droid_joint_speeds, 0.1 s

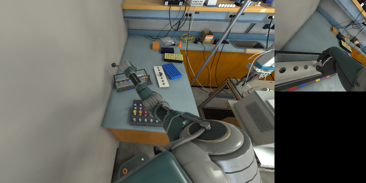R joints 40 12 -11 59 -13 -70 51, 706 -285 117, 4 -1 -100, 71 -70 4, 11, tips 14 35 125, 23 61 124, 3 60 123, -10 40 66, -22 39 60. Torso joints 911. Base. Head -29 54. Camera 120 -39 743, 52 -28 -81, -48 -88 0

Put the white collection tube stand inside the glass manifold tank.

[-0.01, 0.00, 0.00, 0.00, 0.00, 0.00, 0.01, 1.00, 0.000, 0.000, 0.000, 0.000, 0.000, 0.000, 0.000, 0.000, 0.000, 0.000, 0.000, 0.000, 0.000, 0.000, 0.000, 0.000, 0.000, 0.000, 0.00, 0.00, 0.00]
